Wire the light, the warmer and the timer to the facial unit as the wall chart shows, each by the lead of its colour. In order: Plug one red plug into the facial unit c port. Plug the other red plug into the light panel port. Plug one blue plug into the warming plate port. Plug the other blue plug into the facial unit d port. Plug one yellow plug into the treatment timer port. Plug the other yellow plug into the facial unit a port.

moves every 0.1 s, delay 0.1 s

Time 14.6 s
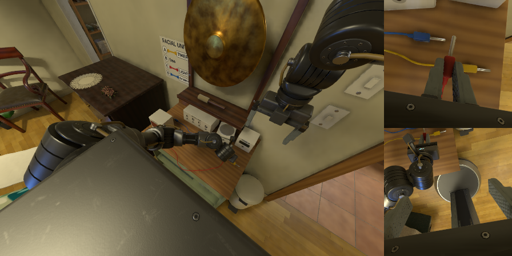C552 R559587313500600500580500440110e598507266 L555685344533587538576500435014e465624334

hold
hold
hold
hold
hold
L492498508
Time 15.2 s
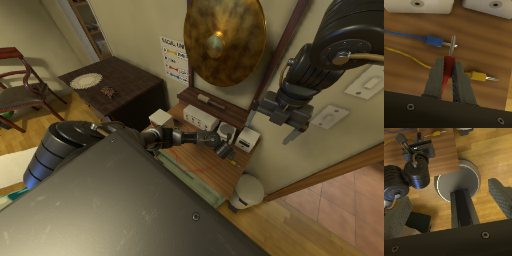C552 R559587313500600500580500440110e598507266 L553685347531586540579500439014e464625334

L484496517500501500500
L478494522500502500500
L478494522500502500500
L478495522500502500500
L479496522500502500500e480489513
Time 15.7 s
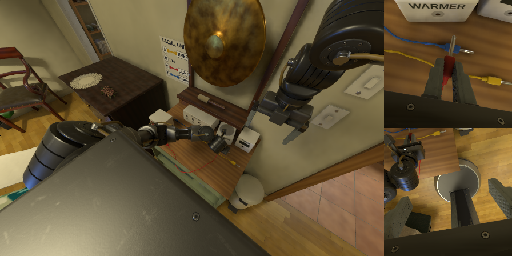C552 R559587313500600500580500440110e598507266 L545683354531586539578500438014e456623336

L480495522500502500500
L480494522500502500500
L479494522500502500500
L478494522500502500500
L478494522500502500500
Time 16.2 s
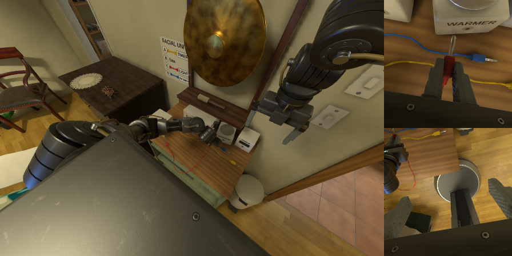C552 R559587313500600500580500440110e598507266 L535680365533586538576500435014e445618342

L480495521500502500500
L487497513
L495499505
hold
hold
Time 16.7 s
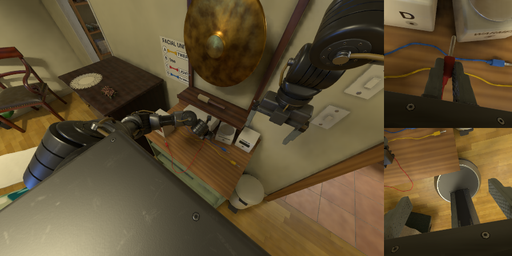C552 R559587313500600500580500440110e598507266 L527678373534586537574500433014e438614344

hold
hold
hold
L490505508500499500500
L480509516500498500500
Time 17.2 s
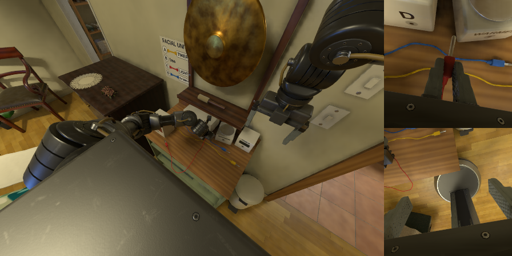C552 R559587313500600500580500440110e598507266 L527678373534586537574500433014e438614344

L474513521500497500500
L474513521500497500500e483493501
L475513521500497500500e485493502
L475513521500497500500
L475513520500497500500
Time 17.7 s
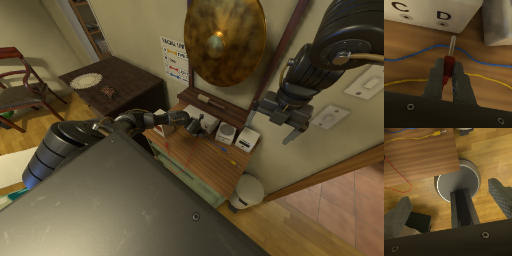C552 R559587313500600500580500440110e598507266 L516684383532587539577500436014e430612345

L477512520500497500500
L482510519
L488508516
L493508514
L495507513
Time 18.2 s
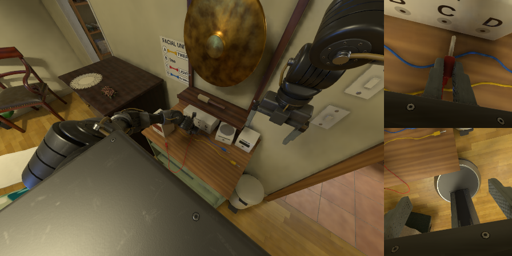C552 R559587313500600500580500440110e598507266 L505690392530587539579500439014e426610344

L497504508
hold
hold
hold
L500500500
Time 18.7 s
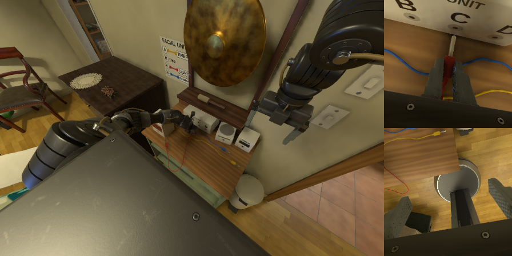C552 R559587313500600500580500440110e598507266 L504692396530587540579500439014e426610345

hold
L501500501
L502499503
L503499505
L504499506
L504499505
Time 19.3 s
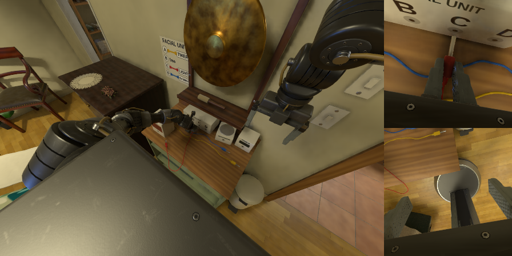C552 R559587313500600500580500440110e598507266 L504692397530587539579500439014e428610345

L503499504
L503499504
L503499504
L504499505
L504501505
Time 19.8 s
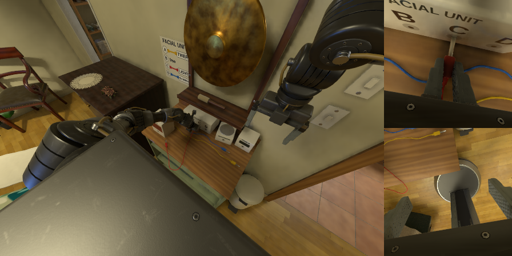C552 R559587313500600500580500440110e598507267 L506692400530587539579500439014e430610346

L503500504
hold
hold
hold
hold
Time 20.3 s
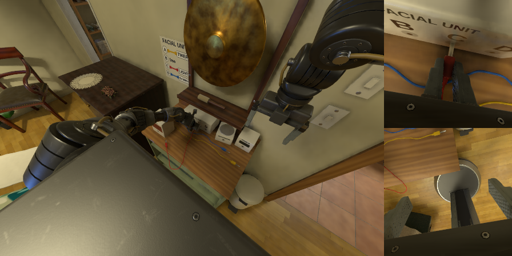C552 R559587313500600500580500440110e598507267 L507692401530587539579500439014e432610346

L501500502
L503500504
L504501505
L504501505
L504500504
L504500505
